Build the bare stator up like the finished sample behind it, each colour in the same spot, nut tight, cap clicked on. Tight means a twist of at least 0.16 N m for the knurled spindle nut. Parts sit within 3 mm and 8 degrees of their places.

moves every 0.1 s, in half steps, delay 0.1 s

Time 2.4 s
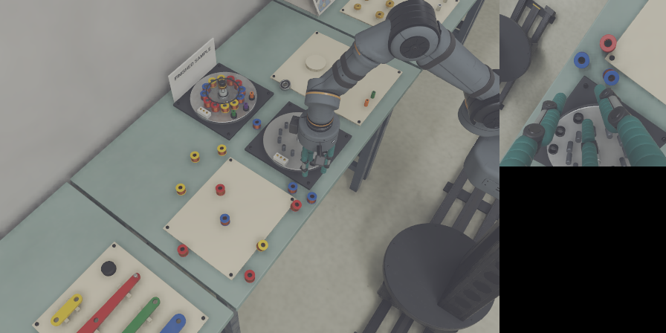C557 R540774423501600500423501436046e576653423

R461548431500504503500
R468538443500504503500
R478524462498504501500
R487512477
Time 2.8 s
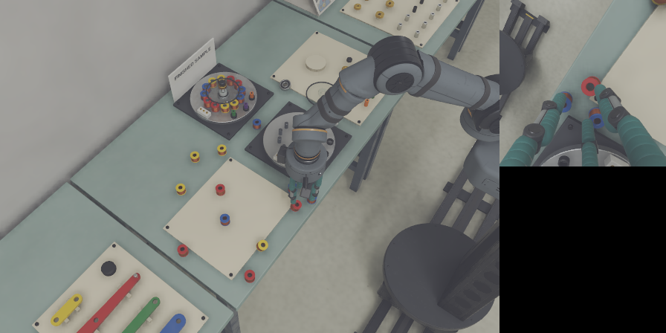C557 R532784408501600501421501438046e569664412

R493506491500502503500
R498502497
hold
hold
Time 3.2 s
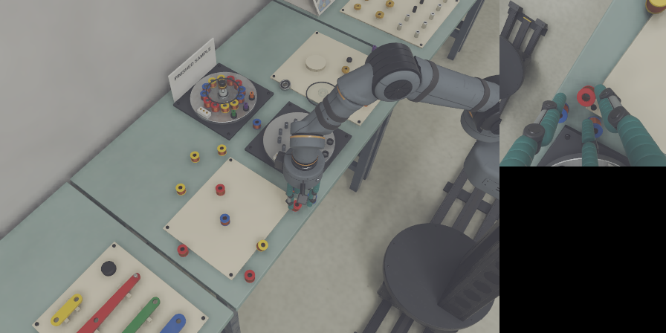C557 R531785406500600500420500440046e568667409

hold
R502504499506500508500
R502506496511500514500
R501506492514500517500
R499506496515500519500
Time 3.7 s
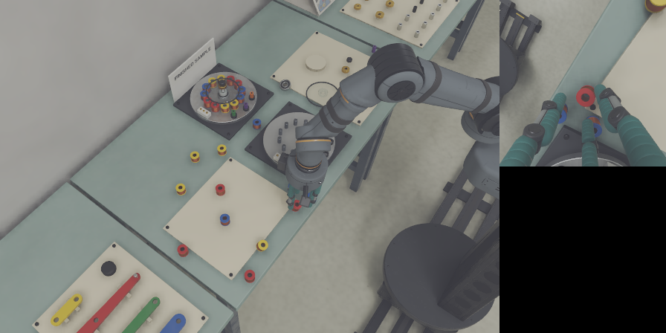C557 R531786406495600504420498439046e569665406

R499508496515500519500
R499508496514500517500
R498518497
R496526501504500505472
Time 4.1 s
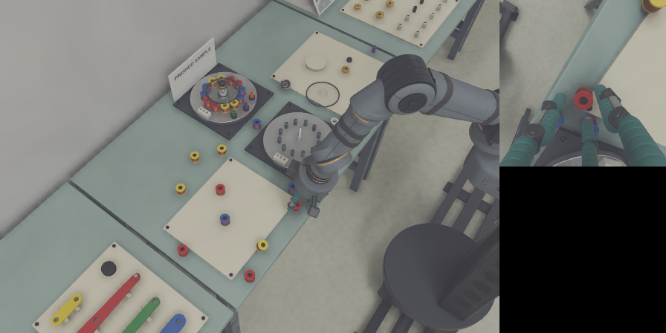C557 R531788406481597514421493439046e573665398

R494520505
R497508502
hold
R500500500
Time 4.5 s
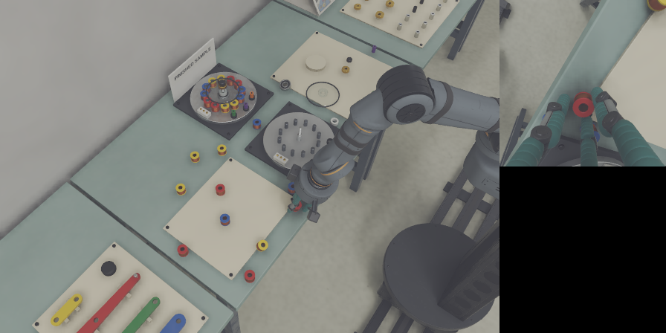C557 R530792406479597515421493439031e572668396

hold
hold
R501490502
R501480504
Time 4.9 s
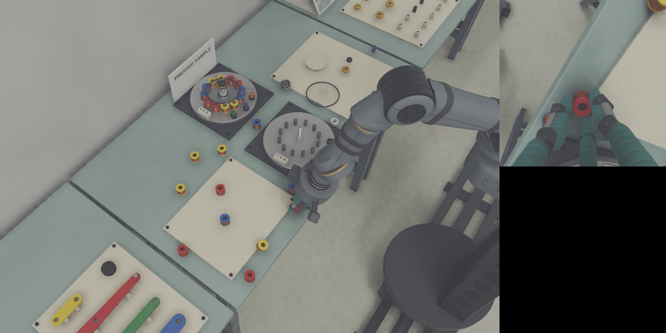C557 R530792406479597516421493439027e572669396

R503470513498500497500
R507460528496500495500
R514454550495500494500
R519450569494500492500
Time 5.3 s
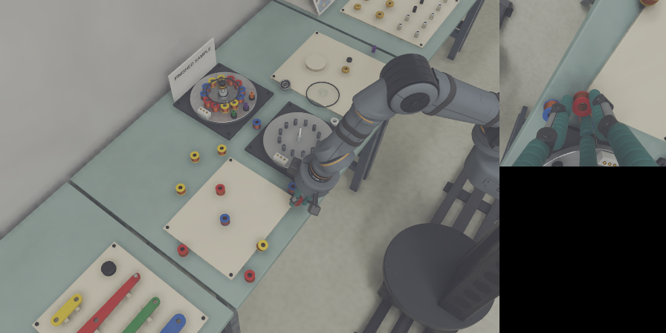C557 R530785409480597515421493439026e573662400

R523450581494500492500
R525454587494500492500
R526462592494500492500
R524466593494500492500
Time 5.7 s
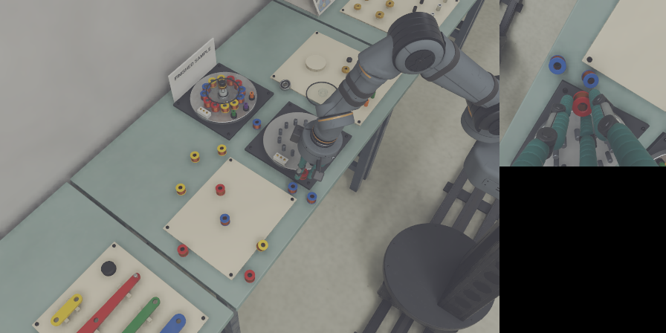C557 R535775425485598511421495439026e577652417

R524472596494500492500
R524478596494500492500
R525486597495500494500
R525496597497500492500
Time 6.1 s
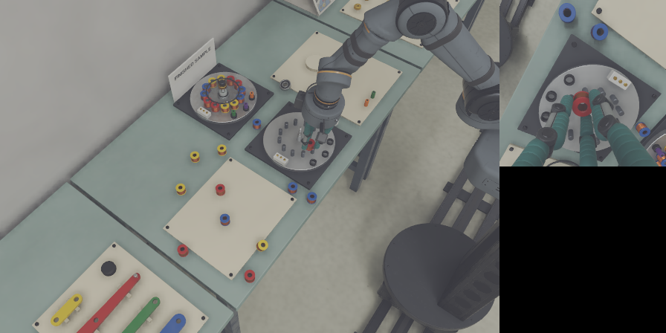C557 R540768446491599507421496439026e582648435

R525512594497500492500
R523526588495500494500
R517534568495500494500
R511536547496500495500
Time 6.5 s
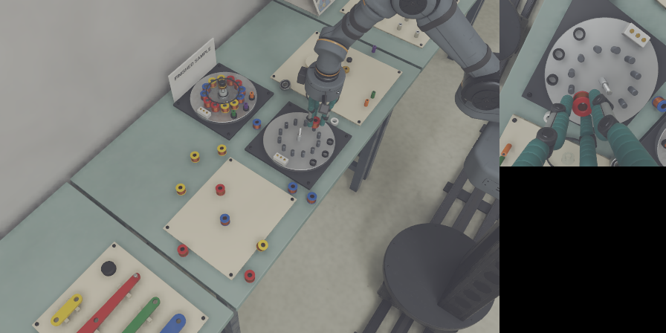C557 R546770467496600503420499439026e583651452

R506528523498500497500
R503516510499500498500
R502508503
R501502502
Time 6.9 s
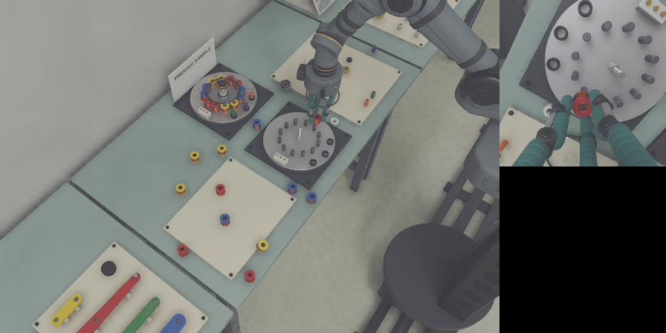C557 R548777473499600500421499439026e581656459

hold
hold
R496514498499500498500
R492528496
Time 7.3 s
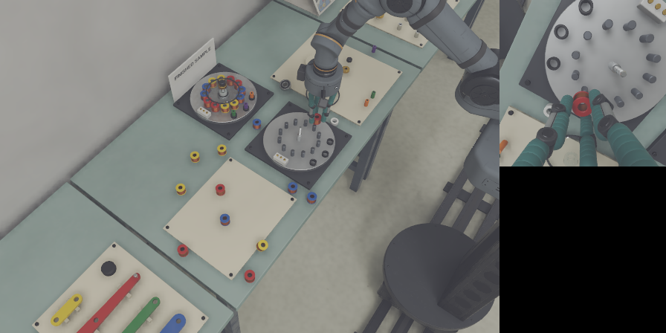C557 R548777474499600500420500439026e581657459

R493530498
R497522500
R502522499
R502524499
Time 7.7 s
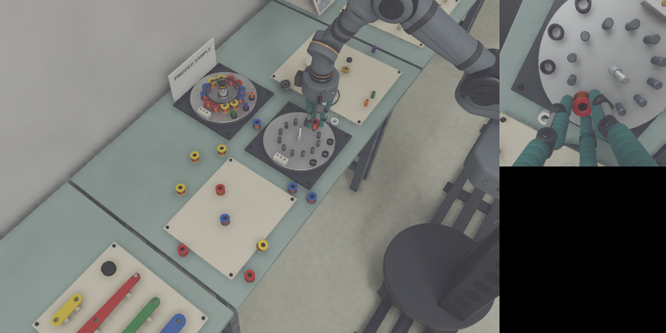C557 R547783473500600500420500439026e578661460

R500520500
R499514498500500500514
R499508498500500500508
hold
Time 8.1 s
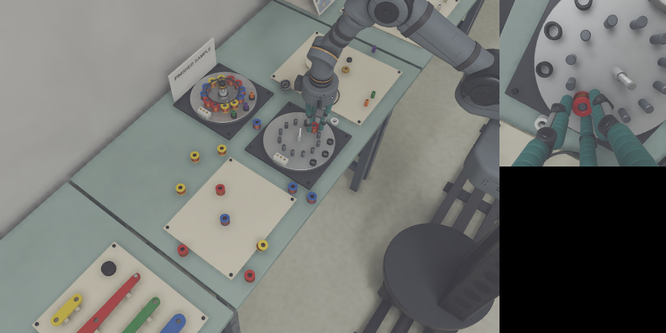C557 R547787473500600500420500439029e576664460

R500500500
hold
hold
R500484500
R500468500500500500512
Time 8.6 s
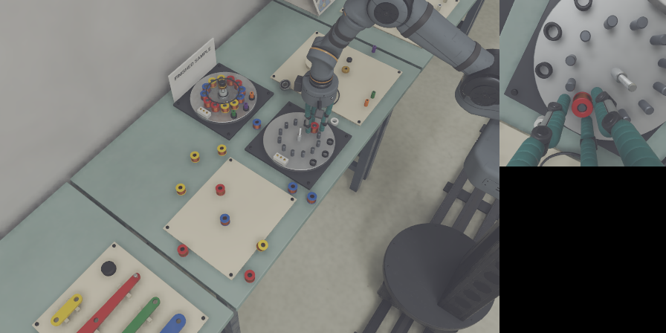C557 R547787473500600500420500439035e576665460

R500452497500496500500
R499440493500494500500
R492426481500494500500
R486418465500492497500
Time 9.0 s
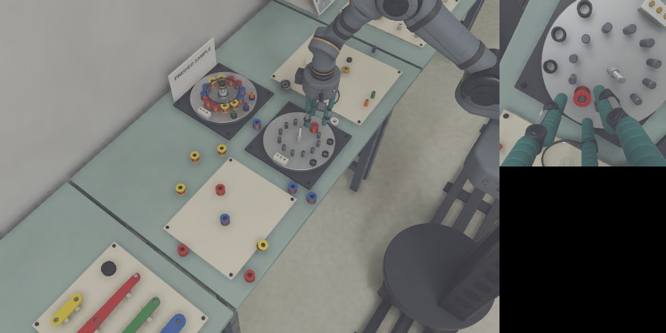C557 R546777473499600500422499438046e580657458

R478428443500492497500
R472446425500492500500
R466470415500492500500
R464490409499492498500
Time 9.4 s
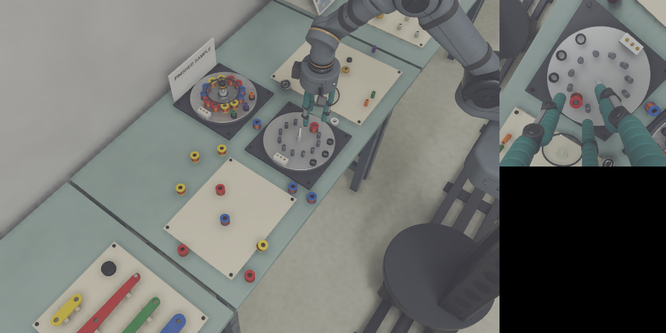C557 R542762461499600500426500433046e584648448

R466510407499492498500
R467522409500490500500
R468536413500490500500
R469548418500492500500
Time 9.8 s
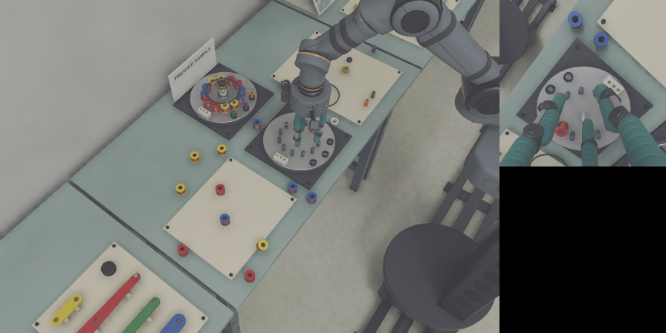C557 R535763441500600500430500428046e579651435

R472560428498492501500
R476568440500492503500
R485564458500492503500
R492554476498492501500
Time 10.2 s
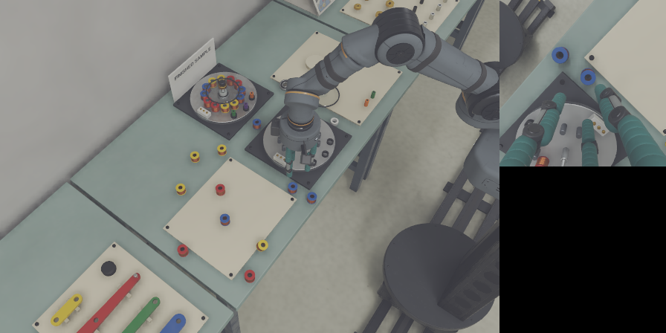C557 R529775425501600500435501424046e570661425

R497536492498494501500
R499520498500496503500
R500508500
R500502500500498500500
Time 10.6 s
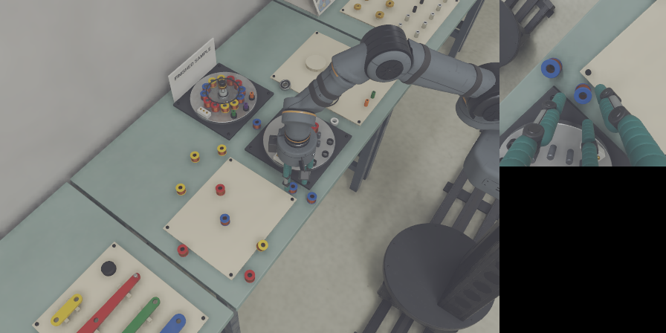C557 R528784422500600500438500421046e567667422

hold
hold
R500516500
R502530499
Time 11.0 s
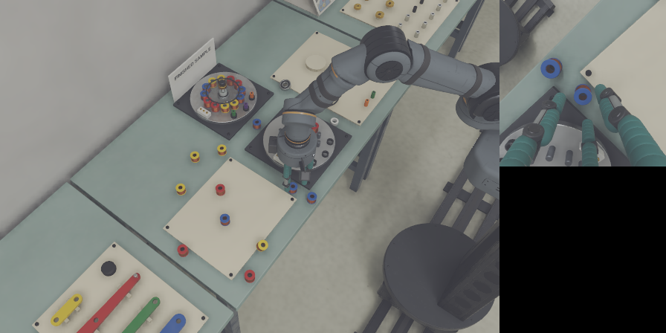C557 R527784422500600500439500421046e567667422

R502536499
R497532500498500501471
R500520500
R500508500
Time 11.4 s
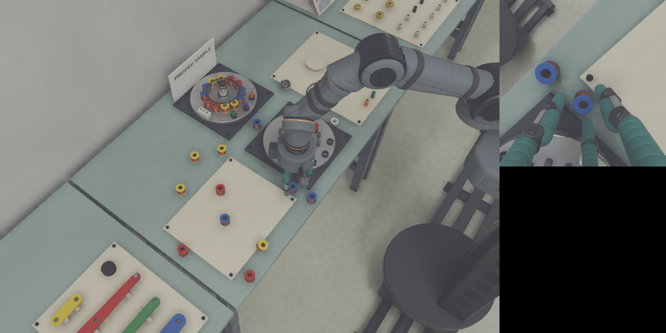C557 R527791421501600500439500421045e565673422

R500502500
hold
hold
R500490500
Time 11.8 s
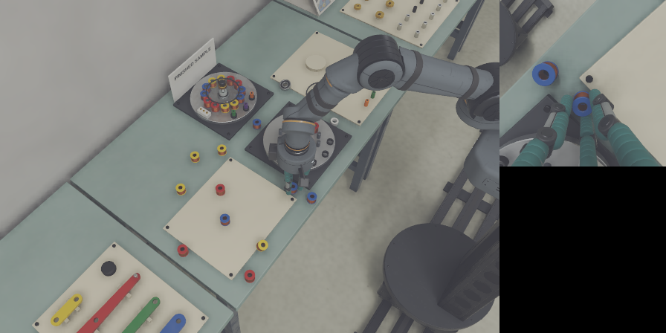C557 R528792421500600499439500421027e564673423

R501478502
R499466508500504500500
R496458521502508499500
R493452543502510499500
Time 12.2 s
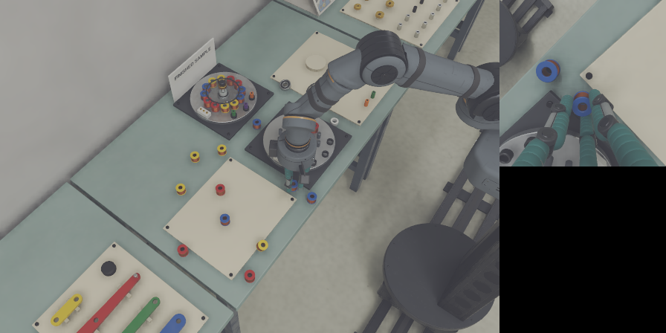C557 R527788422500600499438499421026e566670423

R489452564500510500500
R487460581500510500500
R486472589500510500500
R487484594500512500500
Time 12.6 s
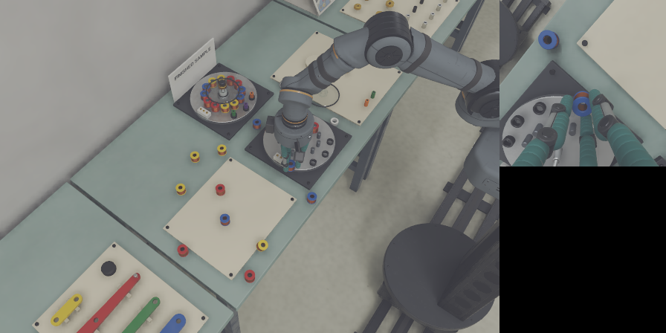C557 R525778435500600500432500426026e569665432

R486494595500512500500
R484502594500510500500
R486508589500510500500
R488512575501512502500
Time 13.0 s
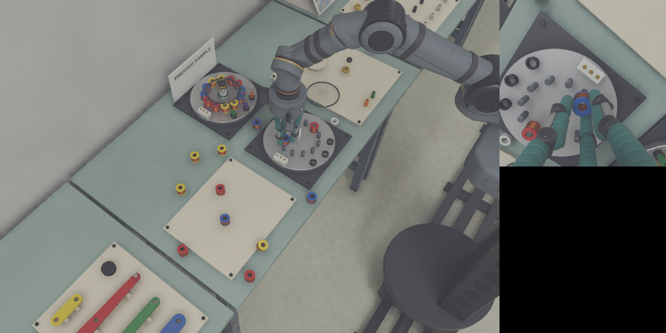C557 R522776456501600499426500432026e569669445

R492512557501512502500
R494510535501508502500
R496508518501506502500
R498504507
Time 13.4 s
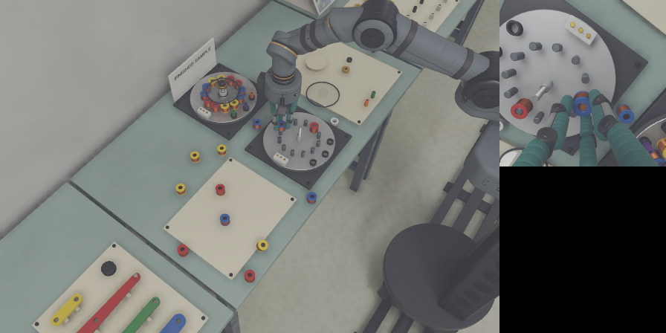C557 R521778469500600499421500438026e569675454

hold
hold
R500500500
hold
R499504498
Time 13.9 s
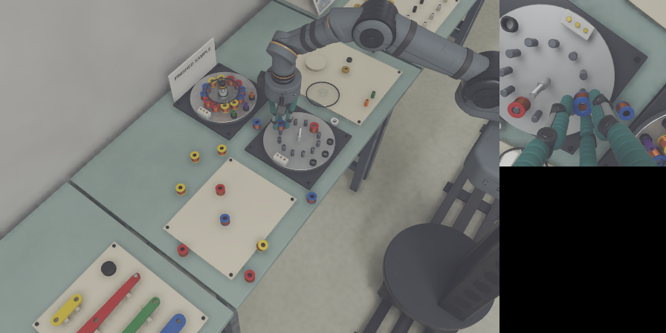C557 R520779470500600500420500439026e569676454

R500510497
R500516497
R500518497
R499522498
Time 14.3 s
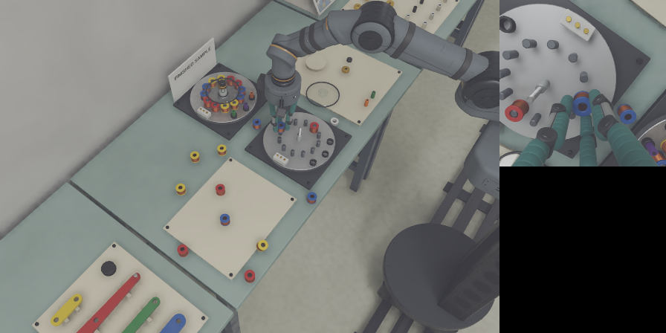C557 R520782470500600500420500439026e568677454

R500524500
R500522500
R500514500500500500515
R500506500500500500509
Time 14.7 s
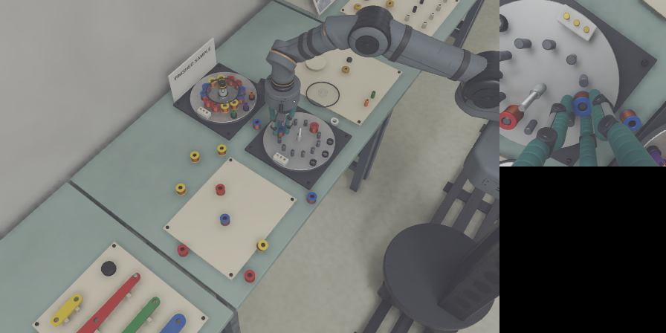C557 R520786470500600500420500439026e567681454

hold
R500500500
hold
hold
R500486500
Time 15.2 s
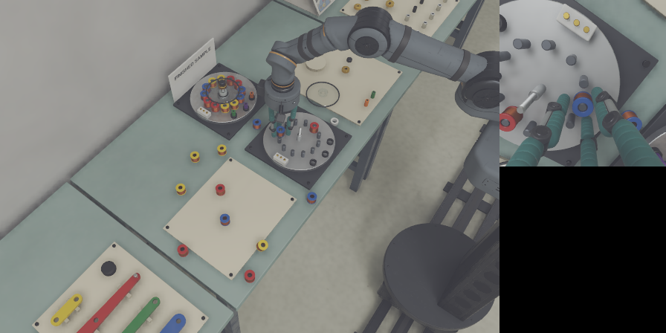C557 R520787470500600500420500439035e567681454

R500470500500498500511
R500454497500494500500
R502440493500492500500
R506424482500488500500
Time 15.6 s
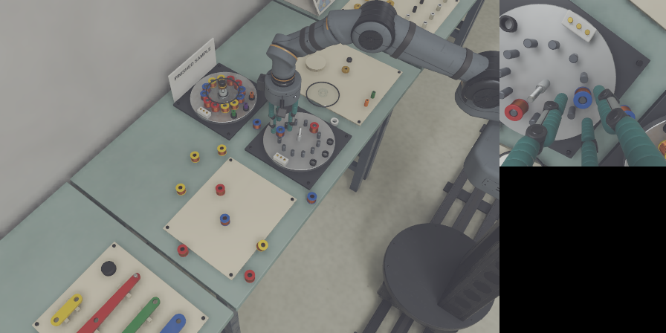C557 R520779469499600500422499437046e568677454

R514412466500486497500
R519416447500486497500
R524428430499486498500
R528446419499484498500
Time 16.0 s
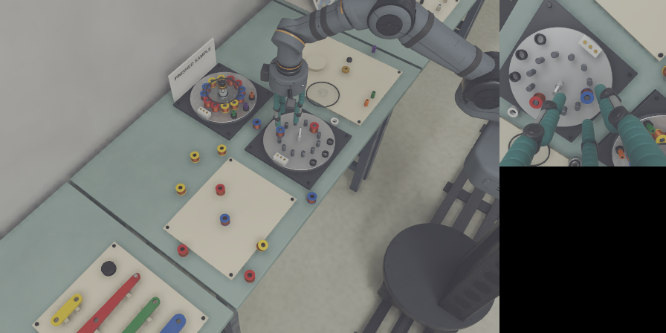C557 R523761460499600500429500430046e573662449

R533462413500484497500
R536480406500486497500
R535496402499486498500
R536516403499486498500
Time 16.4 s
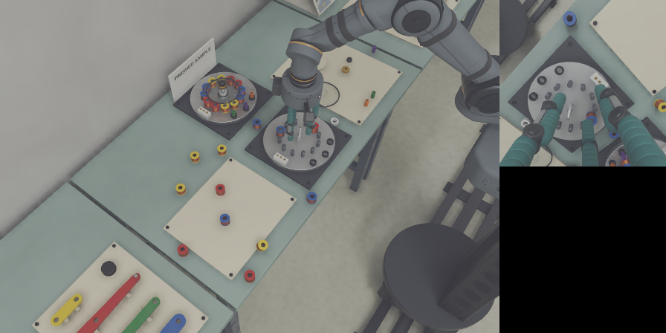C557 R531754441499600500438500422046e580650437

R535532409499484498500
R532550417499484498500
R527564428499486498500
R523578442499486498500
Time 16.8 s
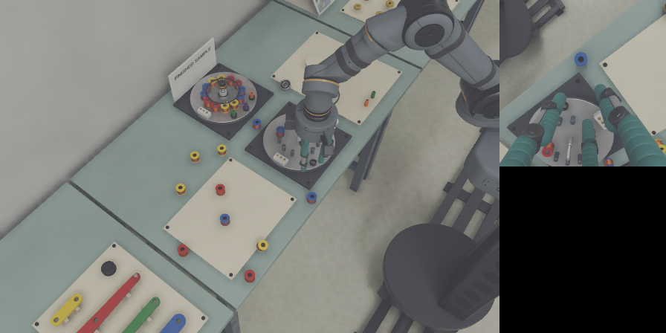C557 R538763422500600500447500415046e581648425

R517584456500486500500
R509574475500486500500
R506560488498486501500
R502540496498488501500
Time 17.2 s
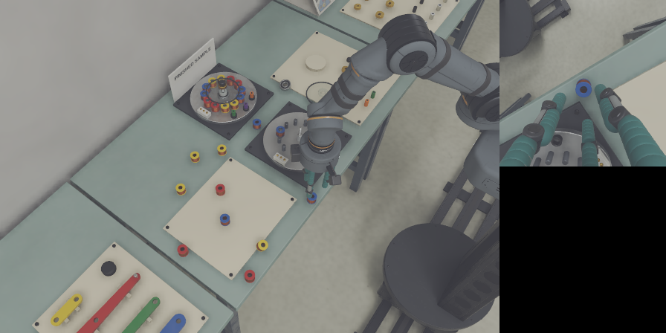C557 R541780413501600500457501410046e574656417

R503522500498492501500
R500508500498496501500
R500502500500498500500
hold
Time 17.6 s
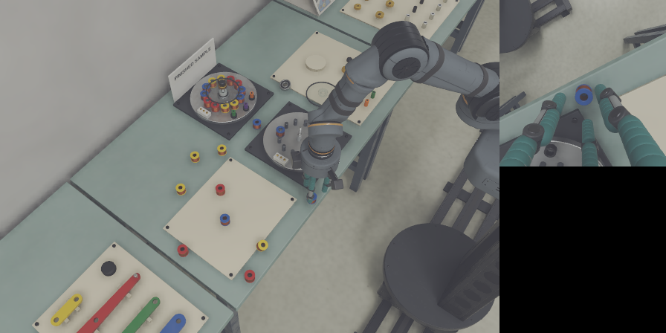C557 R541784413500600500461500408046e571660417

hold
R500514500
R500528497
R499534498
